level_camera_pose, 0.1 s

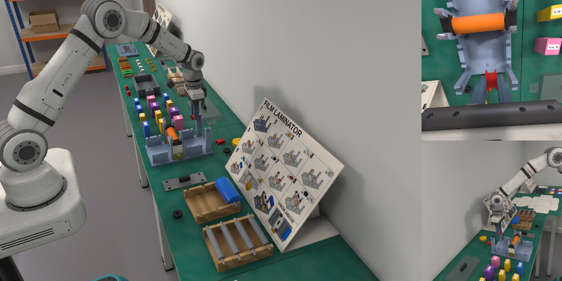R -77 648 1179, 0 100 0, -33 0 95, 18. Base. Camera 789, -1 55 84, 100 3 0
R481662545500600500467500595018 B500500500

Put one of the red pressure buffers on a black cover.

R468658546500600500467500594010
